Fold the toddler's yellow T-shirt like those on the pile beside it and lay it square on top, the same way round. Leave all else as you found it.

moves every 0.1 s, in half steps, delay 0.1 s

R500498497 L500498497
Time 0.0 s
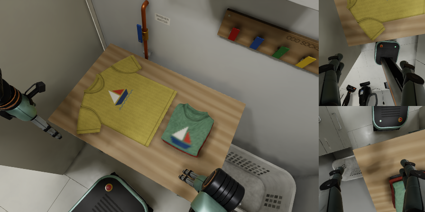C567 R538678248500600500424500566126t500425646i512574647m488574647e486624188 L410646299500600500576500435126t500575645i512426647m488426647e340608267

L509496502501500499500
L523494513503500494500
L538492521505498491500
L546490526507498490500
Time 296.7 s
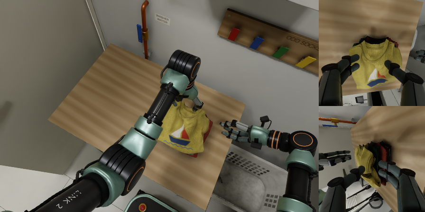C567 R566674301425553541546585475030t500476646i512523646m488523647e573625209 L527666322517598492586481452058t500538645i512463647m488463646e476625260

L476464500492500488500t500503500i500497500m500497500
L476464500492500488500i500498500
L479468500492500488500m500498500
L487480499
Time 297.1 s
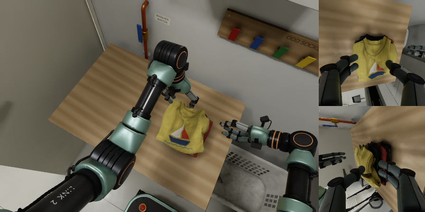C567 R566674301425553541546585475030t500476646i512523646m488523647e573625209 L523659323526596487584471454064t500541645i512460647m488460646e470626263

L494490497498500496500
hold
hold
L487506505495500493500t500501500i500498500m500499500
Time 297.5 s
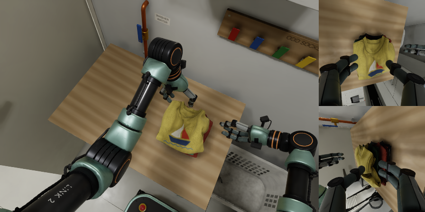C567 R566674301426553541546585475030t500476646i512523646m488523647e573625209 L522658322527595487583469454064t500541645i512460647m488460646e469626264

L475512510491500483500t500502500i500497500m500498500
L468516511489500479500t500502500
L469514510489502479500t500503500i500498500m500497500
L471514508489502479500
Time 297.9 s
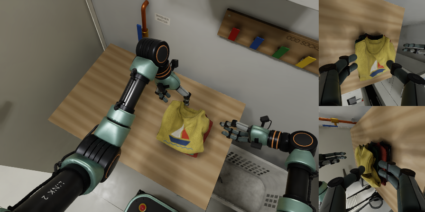C567 R566674301426553541546585475030t500476646i512523646m488523647e573625209 L517661325539590480578456456068t500543645i512458647m488458646e460627267

L471512508489500479500t500503500i500498500m500497500
L471514508489500479500
L469514510489500479500t500502500i500497500m500498500
L469514510489500479500
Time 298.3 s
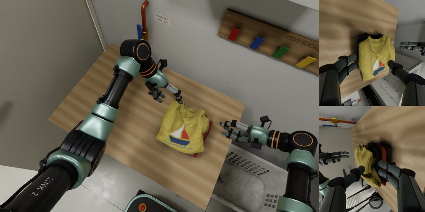C567 R566674301426553541546585475030t500476646i512523646m488523647e573625209 L512664327551581472571442460073t500546645i512456647m488456646e450626270

L472514510489500479500t500502500m500498500
L482520505491500481500t500501500
L490526502491500481500t500501500i500499500
L496528499491500483500t500501500m500499500
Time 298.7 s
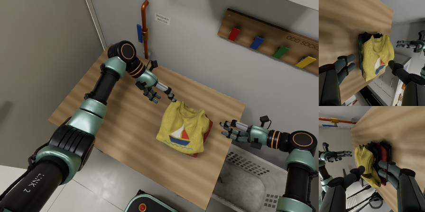C567 R566674301426553541546585474030t500476646i512523646m488523647e573625209 L508668329562571466561429465076t500547645i512455647m488454646e445624273

L497528500491500483500i500498500m500498500
L497530500491500483500t500501500
L496530499492500482500t500502500i500498500
L496528499494500483500
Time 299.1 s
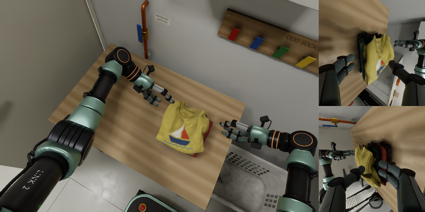C567 R566674301426553541546585474030t500476646i512523646m488523647e573625209 L507674329570560462552420470078t500548645i512453647m488453647e446621276

L497528497492500485500t500501500
L507518493
L518508486
L521504484
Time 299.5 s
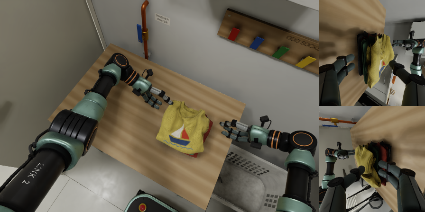C567 R566674301426553541546585474030t500476646i512523646m488523647e573625209 L509679328574553459546416473079t500549645i512452647m488452647e449618279

L519502485
L516498488
L512498490
L510498493
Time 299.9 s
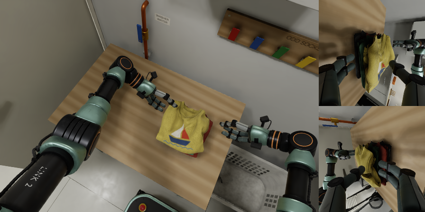C567 R566674301426553541546585475030t500476646i512523646m488523647e573625209 L512680326574554460547416473079t500549645i512452647m488452647e451620277

L508498491
L508496491
L509496490
L510496493
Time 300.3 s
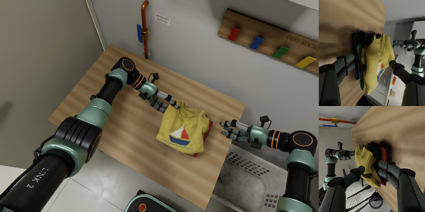C567 R566674301426553541546585475030t500476646i512523646m488523647e573625209 L514679325574554460547416473079t500549645i512452647m488452647e451621276

L508498491
R500498497 L505498494
hold
hold
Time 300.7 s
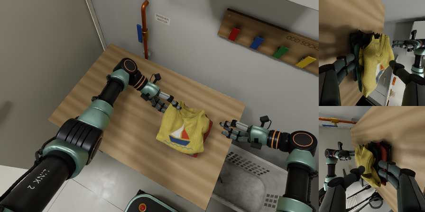C567 R566674301426553541546585475030t500476646i512523646m488523647e573625209 L516680325574554460547416473080t500549645i512452647m488452647e452621276

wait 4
L501496496
hold
L498496496
L498496496
hold
L503496494
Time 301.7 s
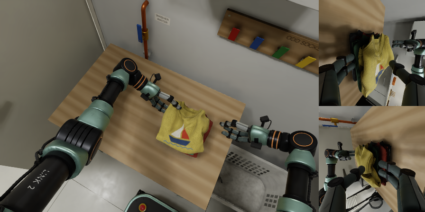C567 R566674301426553541546585475030t500476646i512523646m488523647e573625209 L515679324574554460547416473080t500549645i512452647m488452647e451622275

L505496494
L507498493
L508498494
L508496491
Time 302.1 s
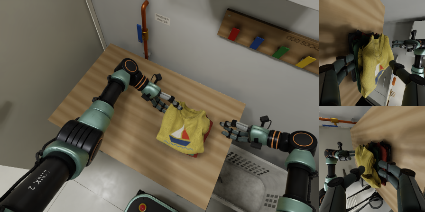C567 R566674301426553541546585475030t500476646i512523646m488523647e573625209 L517680324574554460547416473080t500549645i512452647m488452647e452622275

L507496493
L507496493
L507496493
L507496493
